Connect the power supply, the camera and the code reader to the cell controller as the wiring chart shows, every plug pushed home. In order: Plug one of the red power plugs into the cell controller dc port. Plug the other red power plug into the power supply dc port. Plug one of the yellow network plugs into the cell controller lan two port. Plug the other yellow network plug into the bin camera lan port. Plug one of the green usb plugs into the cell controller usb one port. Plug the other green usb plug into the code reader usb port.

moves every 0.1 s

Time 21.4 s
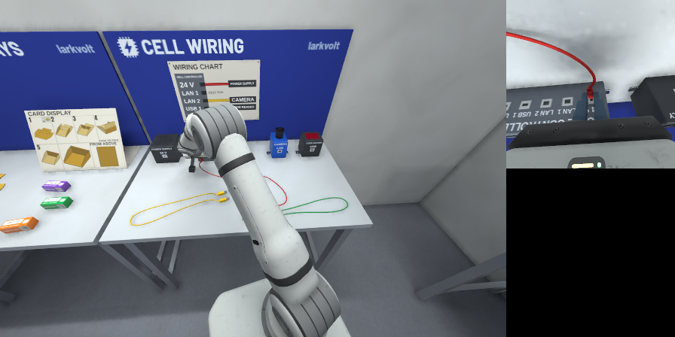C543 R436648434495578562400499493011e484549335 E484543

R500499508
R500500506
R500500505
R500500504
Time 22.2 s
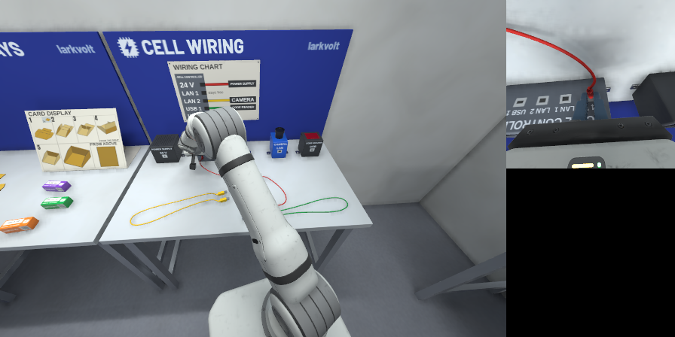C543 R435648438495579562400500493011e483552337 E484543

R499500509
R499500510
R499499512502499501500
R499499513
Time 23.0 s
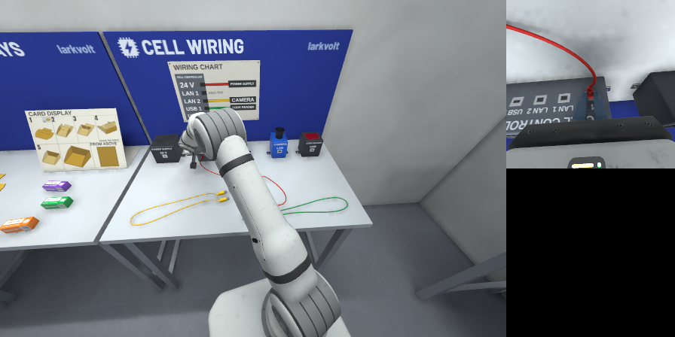C543 R435648440495578562400500492011e483553338 E484543

R500498500
R500498498
hold
hold
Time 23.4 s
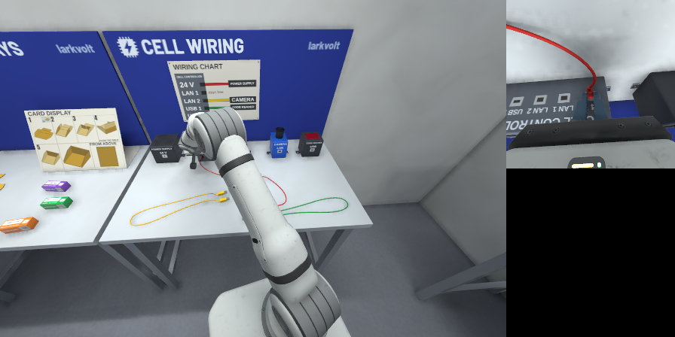C543 R435648439495578562400500492011e483552337 E484543

R500498498500500500510
R500498498500500500507
hold
hold
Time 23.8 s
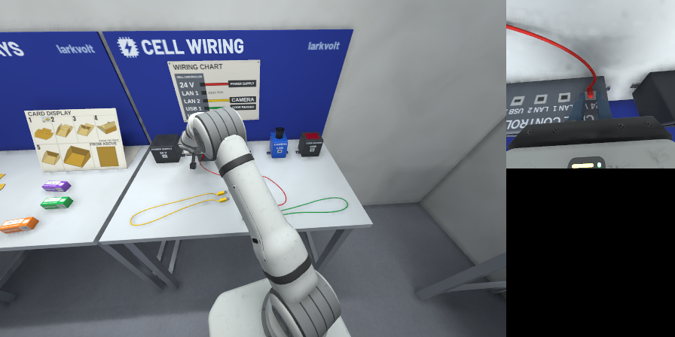C543 R435647439495578562400500492018e483552337 E484543

R501499499
R501491495
R503482489500499500504
R511478479500495499500
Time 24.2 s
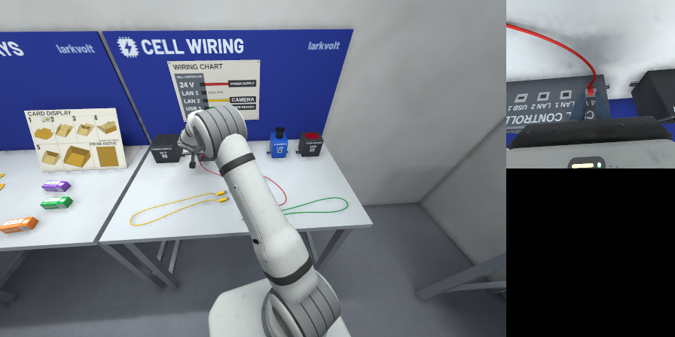C543 R436644437495578562400500492018e484549335 E484543

R523481470500490497500
R536491465500484494500
R543502463501478492500
R546509464501474493500
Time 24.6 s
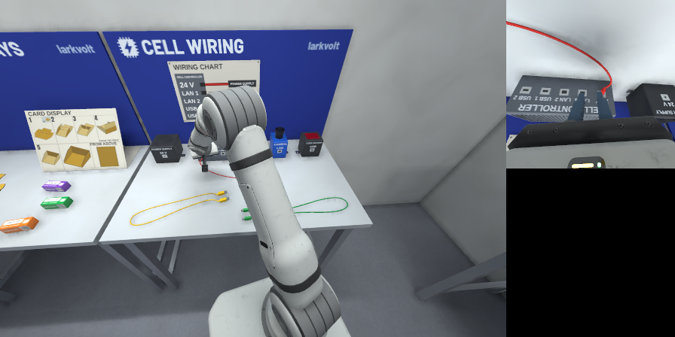C543 R448640424487578561405507471022e495536326 E484543

R545509465501472494500
R544509464500472496500
R543511463499472498503
R544511461499472500500
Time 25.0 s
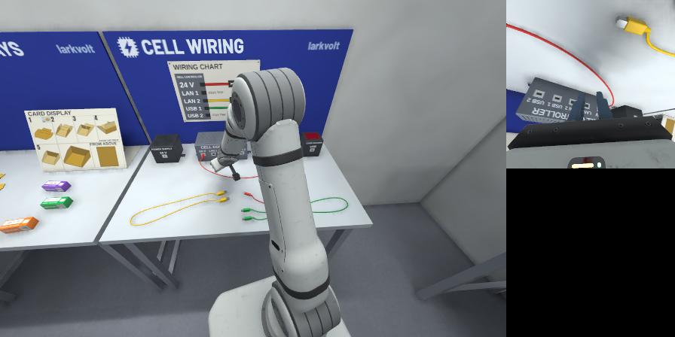C543 R466643410469578554424513437023e509528320 E484543

R545512460498472501503
R546511459497475502500
R546511460495478504500
R544509463495483505500
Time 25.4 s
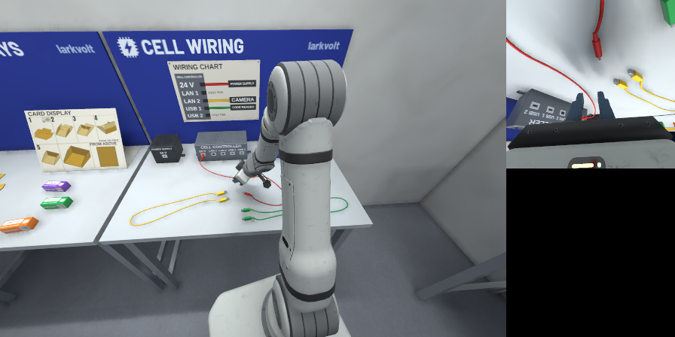C543 R485648393450579536451509414026e522525318 E484543

R539508468495487505500
R530506476495492503500
R521505484496496502503
R511503493
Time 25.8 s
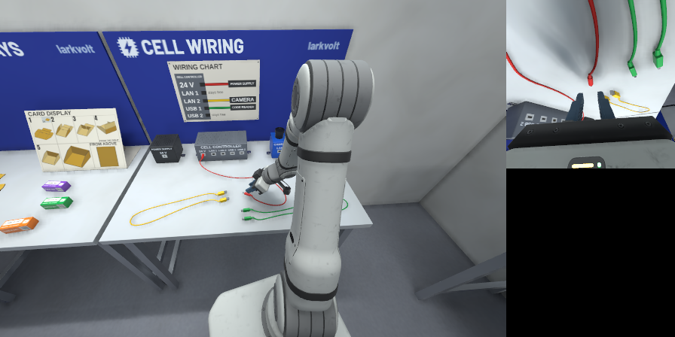C543 R498650382442578524462501407026e530525318 E484543

hold
hold
hold
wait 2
R494505503
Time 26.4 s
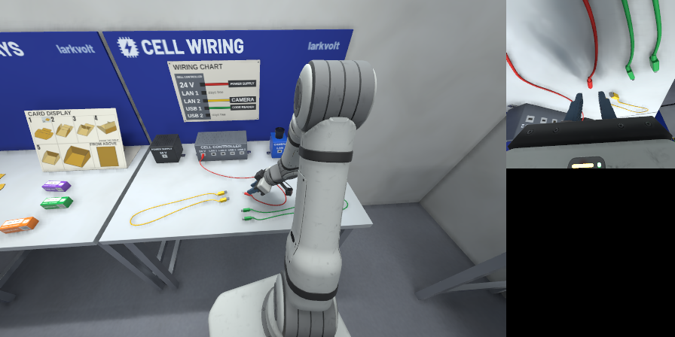C543 R499650382442578524462500407029e530526319 E484543

R489511505
R487516506
R490517504
R494515502
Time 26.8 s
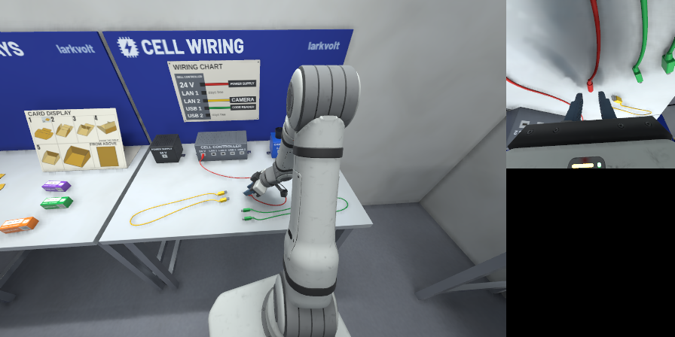C543 R494656384442578524462500407029e528529324 E484543

R498513501
hold
hold
hold
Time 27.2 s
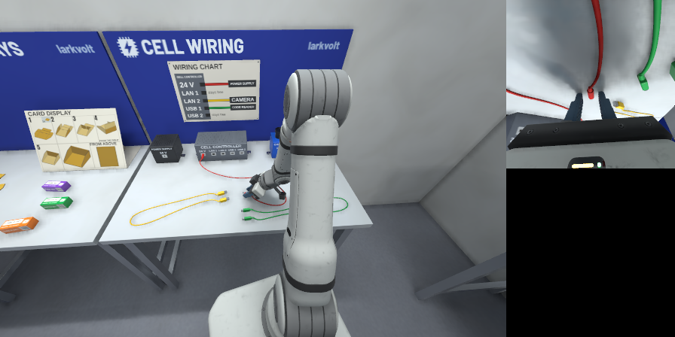C543 R494659384442578524462500407029e528531327 E484543

R500500500500499500471
hold
hold
R500500499
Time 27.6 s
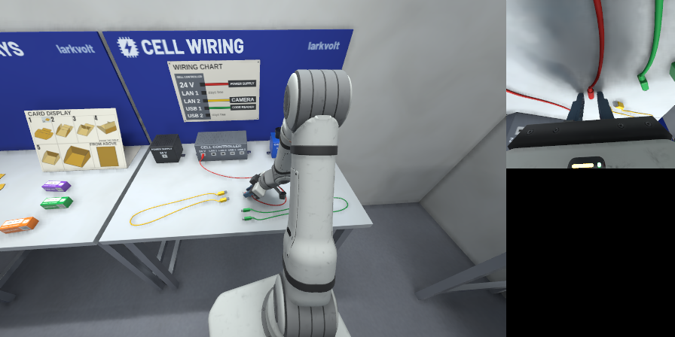C543 R494659384441578524463500407019e528531328 E484543

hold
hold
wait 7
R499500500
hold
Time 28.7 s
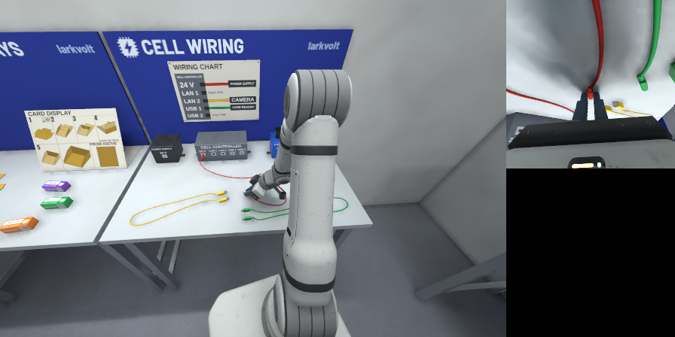C543 R494659384441578524463500407011e528531328 E484543

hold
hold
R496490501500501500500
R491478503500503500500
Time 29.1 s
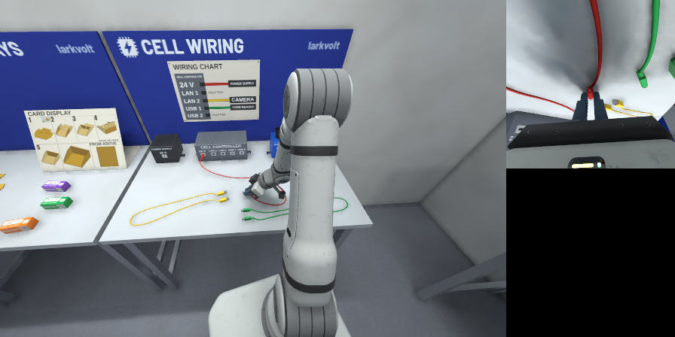C543 R492657384442578524462500408011e527530326 E484543

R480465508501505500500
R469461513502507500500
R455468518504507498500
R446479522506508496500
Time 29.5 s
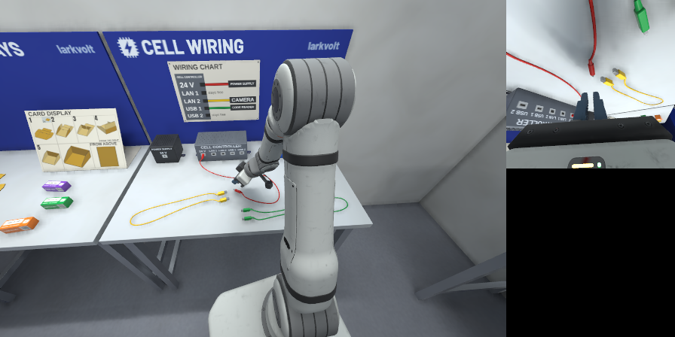C543 R478644390446578532454504411005e522524316 E484543

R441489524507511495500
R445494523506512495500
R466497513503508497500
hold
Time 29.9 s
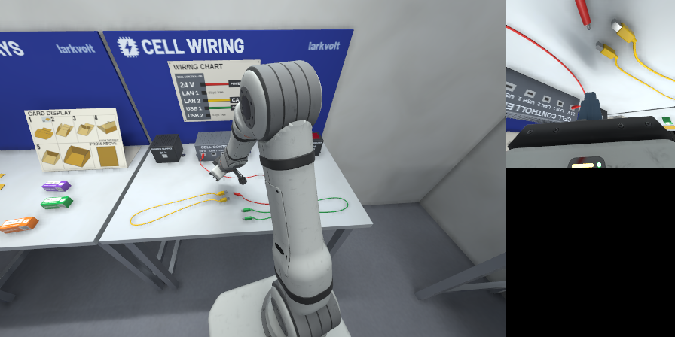C543 R460642397455578543443513419000e511525315 E484543

hold
hold
hold
R508503495499498501510
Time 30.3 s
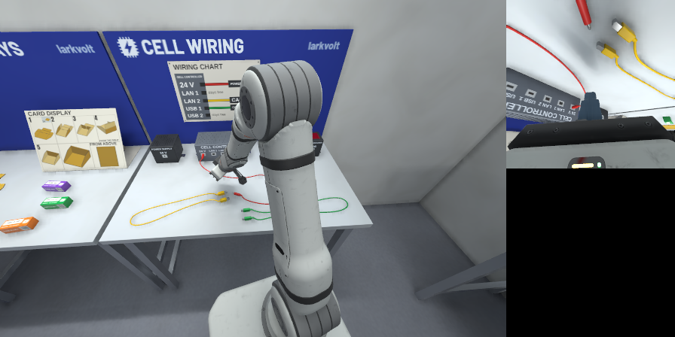C543 R461641397455578543443512419000e511525315 E484543

R518506489498495502515
R531510483497491503500
R539514478496488504521
R543516475495487504500
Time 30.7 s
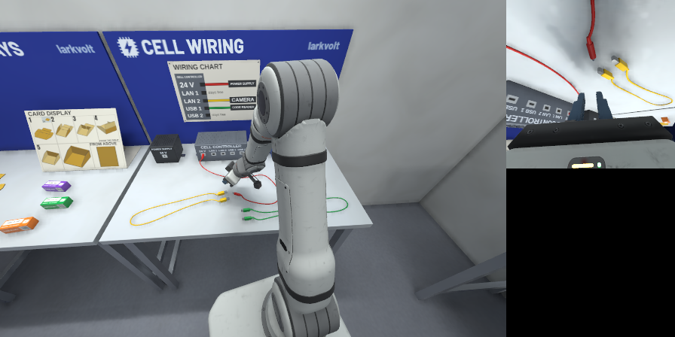C543 R474646389446578533454506411024e517525316 E484543

R541515476495488503507
R532511481496490502500
R522508487497493501500
R511504493498496501500
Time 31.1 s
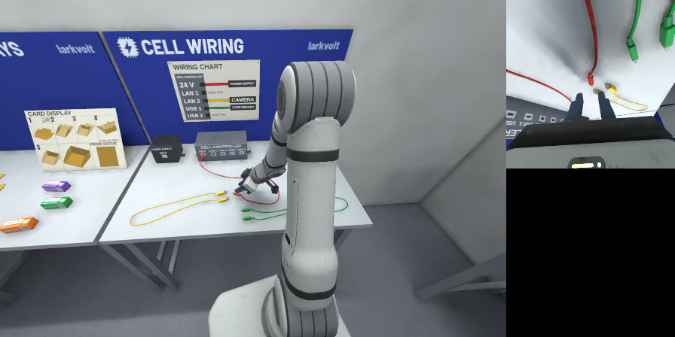C543 R486650383441577522466501406028e524526319 E484543

hold
hold
hold
R495506502
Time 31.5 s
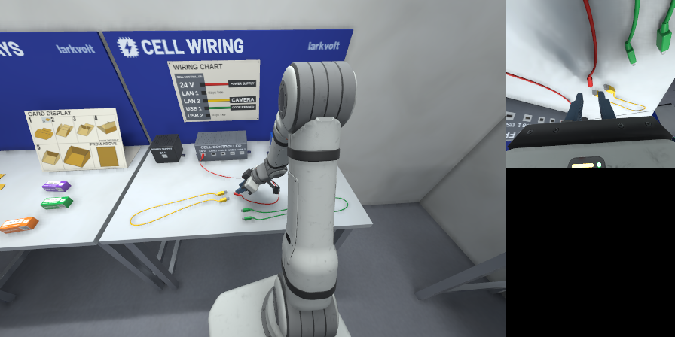C543 R486650382440577521466500406028e525526320 E484543

R491513503
R490517503
R492516502
R496514501
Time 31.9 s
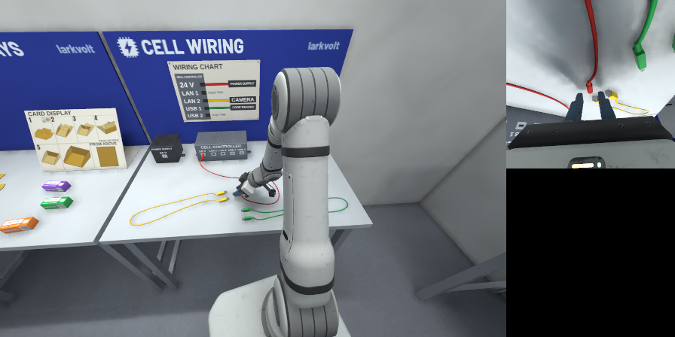C543 R482657383440577521466500406028e522530325 E484543

R499513501500500499500
hold
R500502500
hold
R500500499500500500472
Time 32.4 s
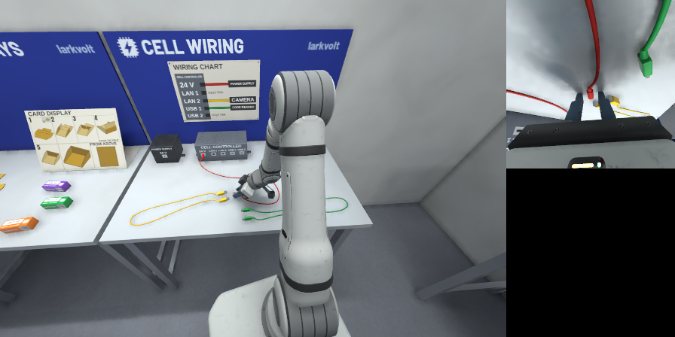C543 R482660384441578521466500406028e522531328 E484543

hold
R500500500
hold
hold
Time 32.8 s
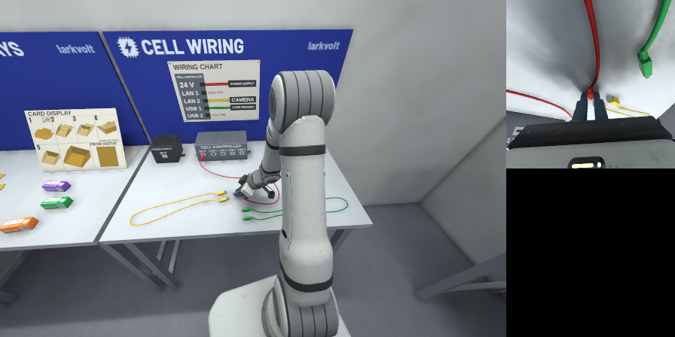C543 R482660383441578521466500406010e522531328 E484543

hold
hold
hold
R497490501500501500500
R492480503500502500500
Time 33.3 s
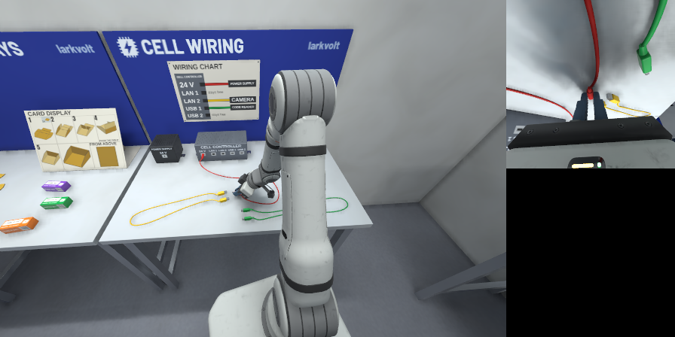C543 R481657384441578522465500406010e522531327 E484543

R484468507500505500500
R475463511501507500500
R463467518504508499500
R452477522507509497500
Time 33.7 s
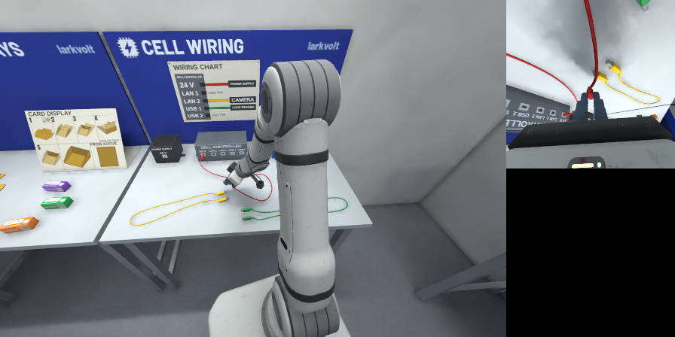C543 R469644390444578530457504410010e518525317 E484543

R446487526507512496500
R445492526507516495500
R446495527506520496500
R446496526504523496500
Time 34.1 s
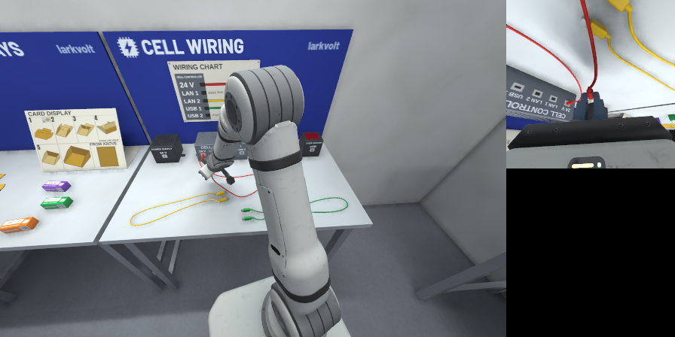C543 R447641400459577548437514423010e505527316 E484543

R446496526502525497500
R446495526501527498500
R447495526500528500500
R447495525500528502500
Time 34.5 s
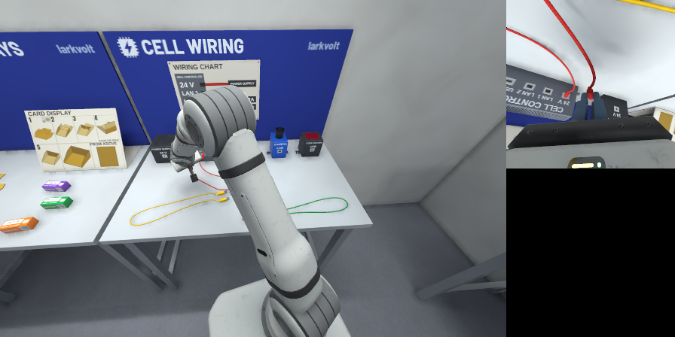C543 R425640410481578560414516452010e488536319 E484543

R446496523499527505500
R446496522498526506500
R449497521497522507500
R455497518497517508500
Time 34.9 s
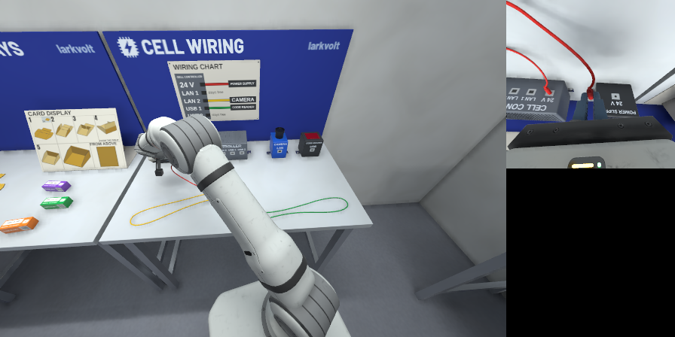C543 R404638419496579561402507484010e471551325 E484543

R465497514499512507500
R476497510500507506500
R487499505500503503500
hold
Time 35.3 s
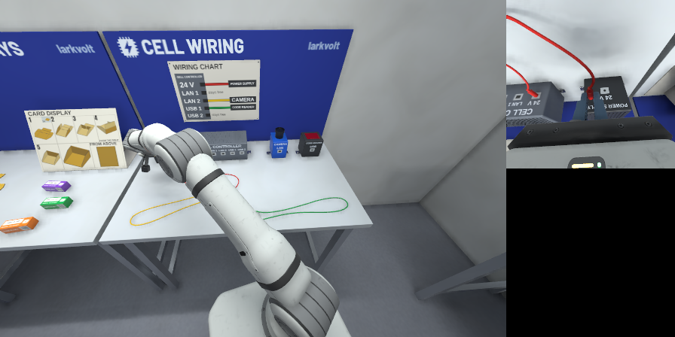C543 R395638422496580560400500493010e464561328 E484543

hold
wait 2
R500499500
R499500500
R493505502
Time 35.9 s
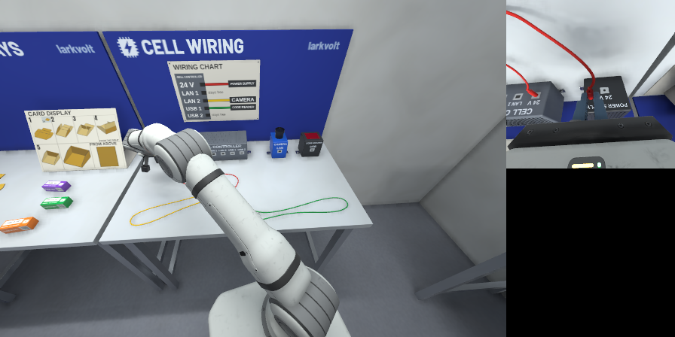C543 R395638422496579561400500493010e464561329 E484543

R486513505
R479520508499500500500
R477522511499500501500
R483518512
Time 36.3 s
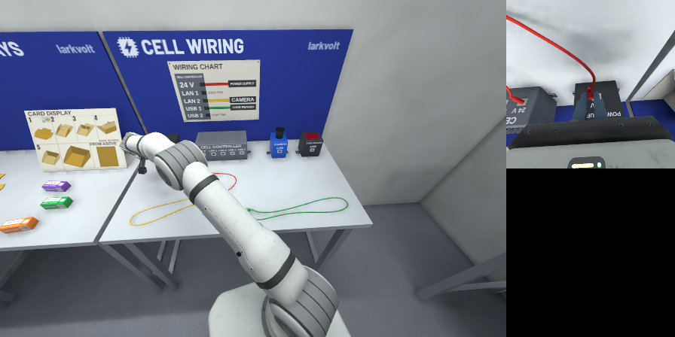C543 R388644425496580560400500493010e459573332 E484543

R491513512
R497506508
hold
hold
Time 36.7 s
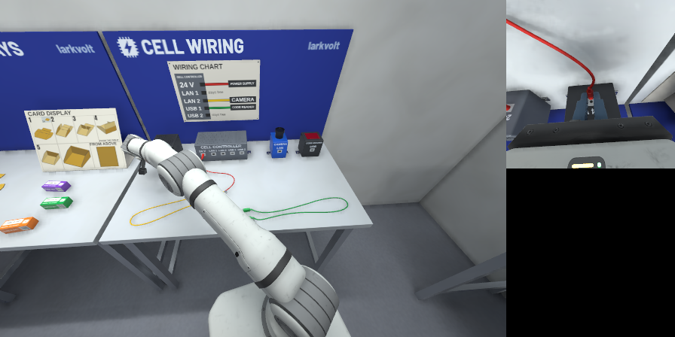C543 R386648429496580560400500493010e457580334 E484543

hold
hold
R500500500
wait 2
R500500503499500500500
R500500506
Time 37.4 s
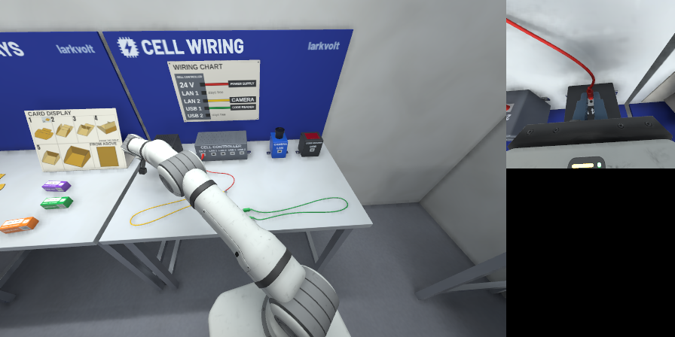C543 R385648429496581559400500493010e457580335 E484543

R500500509
R499500509500499500500
R499500507
R499500506
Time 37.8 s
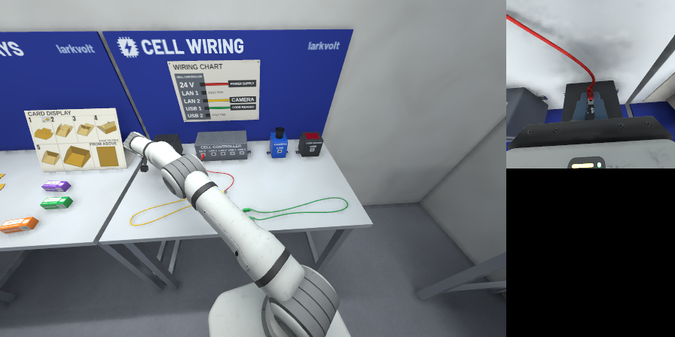C543 R385648433495581559400500492010e456585336 E484543

R500499505
R500500505
R499499505501500500500
R499499507
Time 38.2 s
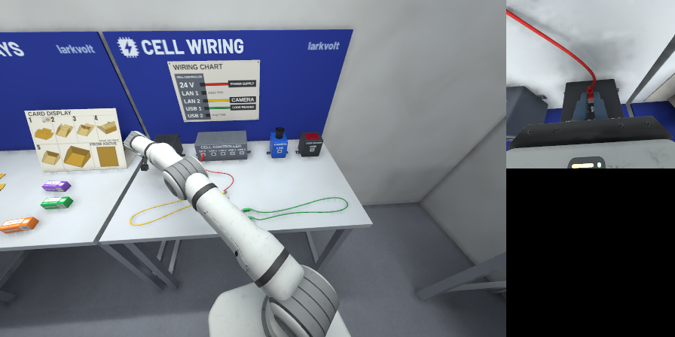C543 R385648434496581559400500493010e456588338 E484543

R499499508502500501500
R499500509
R499500510503500501500
R499500511
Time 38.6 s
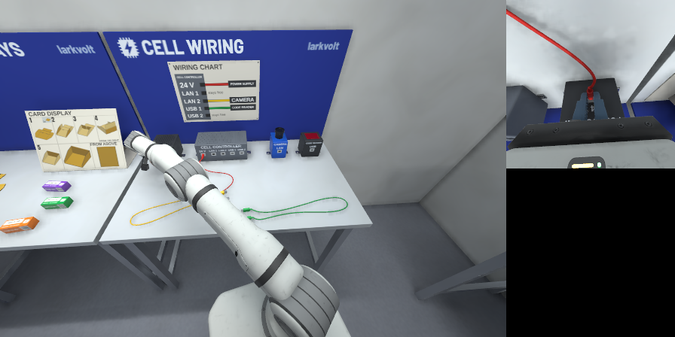C543 R385648436496580559400500493011e456590339 E484543

R499500512
R499499511
hold
hold
